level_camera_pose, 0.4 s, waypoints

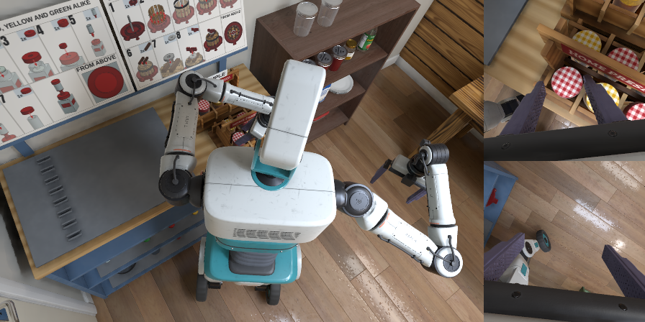R 620 1047 476, 0 100 0, 84 0 -54, 128. L 85 1102 717, -41 90 16, 36 0 93, 63. Base. Camera 2054, 7 88 48, 100 -8 0
R655762369500600500584500446128 L521775429459590516536500593063 B500500500

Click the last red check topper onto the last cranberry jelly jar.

L521778430459590514533500594063
